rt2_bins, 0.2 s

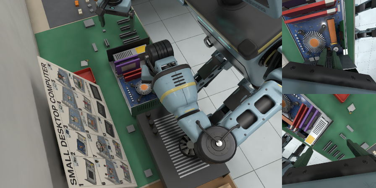R 400 -278 957, 0 0 -100, 70 -71 0, 110. L 387 -1 857, 0 0 -100, -84 54 0, 17. Base. Camera 668 399 1641, -24 -45 -86, -87 50 -2

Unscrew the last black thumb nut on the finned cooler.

0 128 128 128 128 128 128 0 128 128 128 128 128 128 230 128 128 128
